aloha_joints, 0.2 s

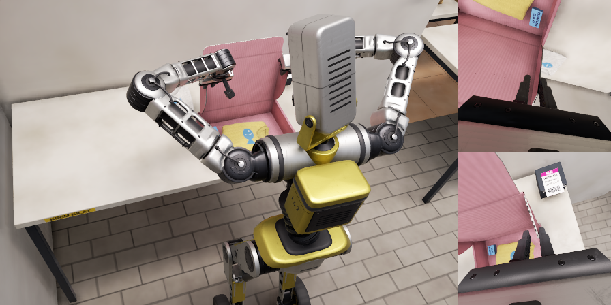R joints 123 35 -116 109 -97 66 75, 507 -126 261, 51 1 -86, 1 -100 0, 19. L joints 123 44 -115 116 -99 70 78, 489 175 260, 51 4 -86, -9 100 -1, 19. Torso joints 414. Base. Camera -539 495 1196, 59 -25 -77, -28 -95 9
[2.151, 0.766, -2.009, 2.018, -1.733, 1.229, 1.358, 0.17, 2.150, 0.605, -2.026, 1.911, -1.686, 1.148, 1.316, 0.17, 0.414, 0.000, 0.000, 0.000]

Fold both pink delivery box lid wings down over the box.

[2.135, 0.730, -1.985, 1.903, -1.576, 1.279, 1.260, 0.13, 2.142, 0.568, -2.015, 1.795, -1.515, 1.193, 1.198, 0.13, 0.415, 0.000, 0.000, 0.000]
